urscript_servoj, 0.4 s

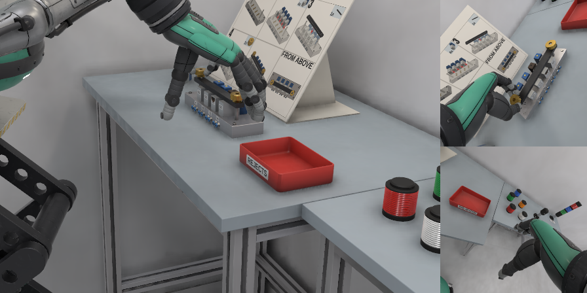R joints 86 73 -66 142 -115 80 -121, 409 -171 187, 0 0 -100, 99 17 0, 96, tips 15 -12 123, 21 106 124, 4 106 125, -13 107 122, -28 104 102. L joints 85 114 -89 129 77 -41 16, 383 422 88, 0 -1 -100, -100 7 0, 18, tips 16 -31 124, 25 -62 125, 7 -65 125, -10 -42 56, -22 -41 51. Torso joints 218. Camera 410 -1021 466, 1 93 -36, 100 -1 2
servoj([1.4970, 1.2782, -1.1513, 2.4800, -2.0031, 1.4002, -2.1145]) # right
rq_move(0) # right
set_thumb([0.015, -0.012, 0.123]) # right
set_index([0.021, 0.106, 0.124]) # right
set_middle([0.004, 0.106, 0.125]) # right
set_ring([-0.013, 0.107, 0.122]) # right
set_little([-0.028, 0.104, 0.102]) # right
servoj([1.4857, 1.9957, -1.5603, 2.2480, 1.3506, -0.7146, 0.2833]) # left
rq_move(207) # left
set_thumb([0.016, -0.031, 0.124]) # left
set_index([0.025, -0.062, 0.125]) # left
set_middle([0.007, -0.065, 0.125]) # left
set_ring([-0.010, -0.042, 0.056]) # left
set_little([-0.022, -0.041, 0.051]) # left
set_torso([0.218])

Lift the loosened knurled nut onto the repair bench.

servoj([1.4998, 1.2765, -1.1491, 2.4811, -2.0010, 1.4035, -2.1128]) # right
servoj([1.5145, 1.9314, -1.5723, 2.3669, 0.8967, -1.0245, 1.1199]) # left
rq_move(248) # left
set_thumb([0.019, -0.066, 0.106]) # left
set_index([0.021, -0.044, 0.118]) # left
set_middle([0.005, -0.045, 0.115]) # left
